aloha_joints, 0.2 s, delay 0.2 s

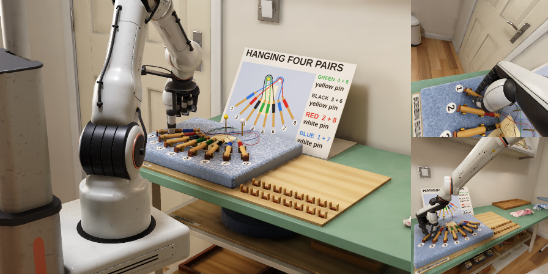R joints -36 23 104 29 27 -53, 531 437 72, -7 2 -100, 59 80 -2, 0, tips 22 51 177, 23 81 178, 9 64 89, -14 61 80, -31 60 72. Torso joints 453. Camera -602 -1124 713, 60 73 -33, 78 -63 0
[-0.629, 0.409, 1.813, 0.512, 0.463, -0.920, 0.00, 0.022, 0.051, 0.177, 0.023, 0.081, 0.178, 0.009, 0.064, 0.089, -0.014, 0.061, 0.080, -0.031, 0.060, 0.072, 0.453]

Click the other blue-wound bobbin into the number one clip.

[-0.630, 0.416, 1.816, 0.529, 0.453, -0.932, 0.00, 0.024, 0.067, 0.172, 0.025, 0.065, 0.173, 0.009, 0.064, 0.089, -0.015, 0.060, 0.080, -0.030, 0.060, 0.072, 0.453]
